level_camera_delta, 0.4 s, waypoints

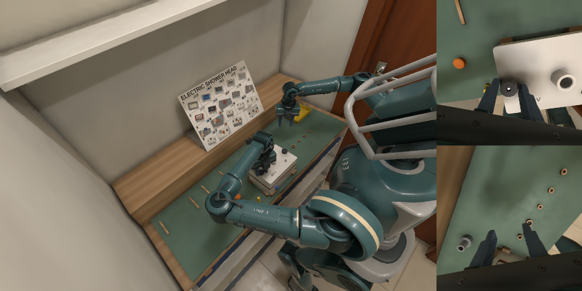R 256 793 835, 0 100 0, 99 0 -11, 45. L 94 804 553, 0 100 0, 94 0 34, 34. Base. Camera 936, -9 74 67, 99 13 0

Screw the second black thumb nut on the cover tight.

R500500500 L499500500499389500500 B500500500
